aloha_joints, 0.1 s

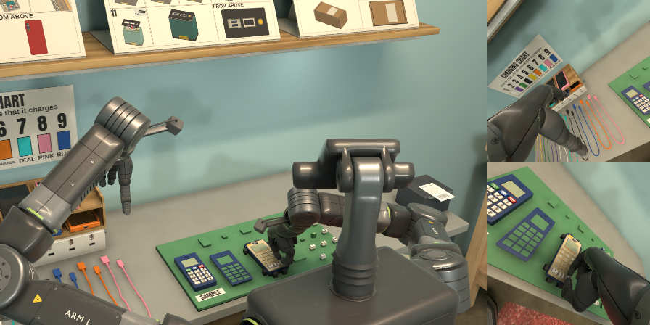R joints 73 45 -67 123 52 -102 68, 440 -180 32, -18 -10 -98, 98 -8 -17, 0, tips 17 36 106, 19 56 107, 6 44 68, -10 41 60, -22 40 54. L joints 114 49 -67 106 80 -101 53, 480 216 303, 0 0 -100, -100 0 0, 96, tips 15 12 123, 21 -106 124, 4 -106 125, -13 -107 122, -28 -104 102. Torso joints 233. Base. Camera -423 478 864, 76 -46 -46, -49 -87 6
[1.987, 0.853, -1.174, 1.845, 1.401, -1.767, 0.932, 1.00, 0.015, 0.012, 0.123, 0.021, -0.106, 0.124, 0.004, -0.106, 0.125, -0.013, -0.107, 0.122, -0.028, -0.104, 0.102, 1.271, 0.788, -1.161, 2.145, 0.899, -1.782, 1.193, 0.00, 0.017, 0.036, 0.106, 0.019, 0.056, 0.107, 0.006, 0.044, 0.068, -0.010, 0.041, 0.060, -0.022, 0.040, 0.054, 0.233, 0.000, 0.000, 0.000]

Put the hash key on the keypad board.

[1.987, 0.853, -1.174, 1.845, 1.401, -1.767, 0.932, 1.00, 0.015, 0.012, 0.123, 0.021, -0.106, 0.124, 0.004, -0.106, 0.125, -0.013, -0.107, 0.122, -0.028, -0.104, 0.102, 1.264, 0.787, -1.162, 2.137, 0.898, -1.774, 1.191, 0.00, 0.018, 0.037, 0.105, 0.019, 0.055, 0.106, 0.006, 0.044, 0.068, -0.010, 0.041, 0.060, -0.021, 0.040, 0.055, 0.233, 0.000, 0.000, 0.000]
